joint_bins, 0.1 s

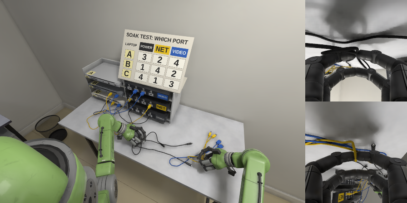R joints 2 -13 49 72 79 -117 -120, 513 -56 856, 16 62 -76, -97 25 0, 0, tips 18 -8 131, 18 7 131, -18 5 131, -18 -5 131. L joints 36 -9 44 65 93 -129 -131, 499 275 836, 34 -64 -69, 88 47 0, 0, tips 19 8 131, 18 -8 132, -18 -5 132, -18 6 132. Torso joints 686. Base. Head 25 41. Camera 109 37 1540, 68 32 -66, 42 -91 0

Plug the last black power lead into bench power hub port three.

128 128 128 128 128 128 128 0 128 128 128 128 128 128 128 128 128 128 128 128 128 128 128 128 128 128 127 0 128 128 128 128 128 128 128 128 128 128 128 128 128 128 128 128 128 128
